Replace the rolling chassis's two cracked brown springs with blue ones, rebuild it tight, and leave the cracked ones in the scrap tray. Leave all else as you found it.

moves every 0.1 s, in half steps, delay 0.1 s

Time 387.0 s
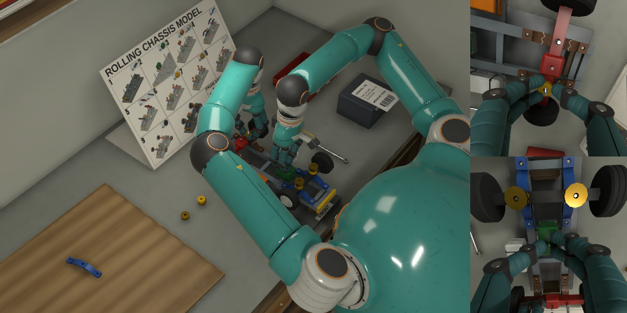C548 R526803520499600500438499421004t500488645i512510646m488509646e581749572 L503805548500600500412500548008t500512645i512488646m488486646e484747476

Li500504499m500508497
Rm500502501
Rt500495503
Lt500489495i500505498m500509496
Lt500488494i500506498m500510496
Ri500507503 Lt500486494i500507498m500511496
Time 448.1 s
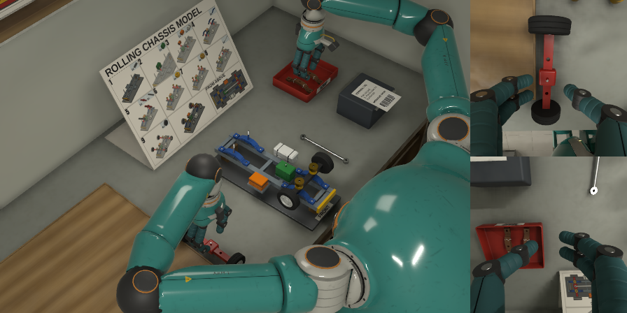C548 R545796597500600500438500422027t500477645i512521647m488522647e617749579 L481812471503600502566497575039t500529645i512472646m488472647e456752399

L498518502498500502500
L496524502
L496524502
L498522500
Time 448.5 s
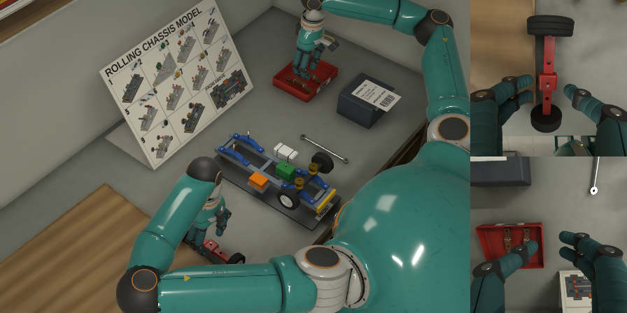C548 R545796597500600500438500422027t500477645i512521647m488522647e617749579 L481816472502600501567498575039t500529645i512472646m488472647e456754400

L500518500
L500514500
L500514500
hold
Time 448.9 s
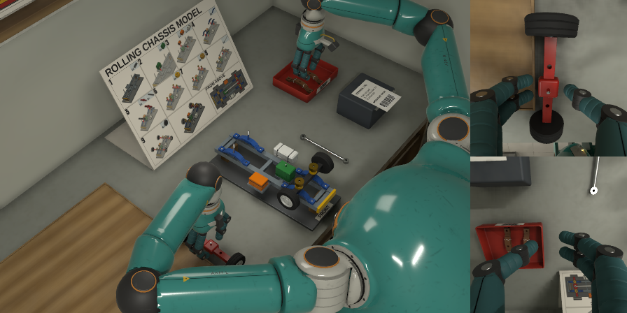C548 R545796597500600500438500422027t500477645i512521647m488522647e617749579 L481820472502600501566498575039t500529645i512472646m488472647e455756401

hold
hold
Lt500492500i500508500m500508500
Lt500489500i500512500m500512500
Lt500488500i500512500m500512500
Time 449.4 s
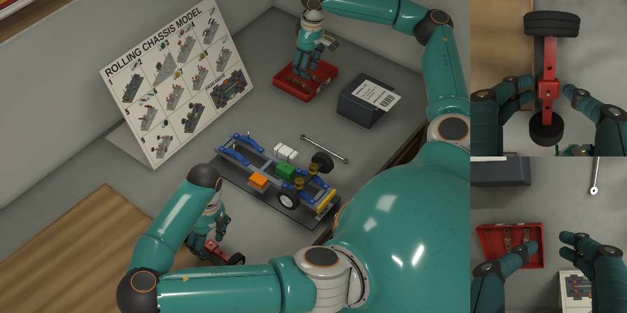C548 R545796597500600500438500422027t500477645i512521647m488522647e617749579 L481820472502600501567498575032t500525645i512475647m488476647e455756401

Lt500497499i500503499m500503499
Lt500488495i500508497m500508497
Lt500478489i500515493m500516493
Lt500475488i500519492m500519492
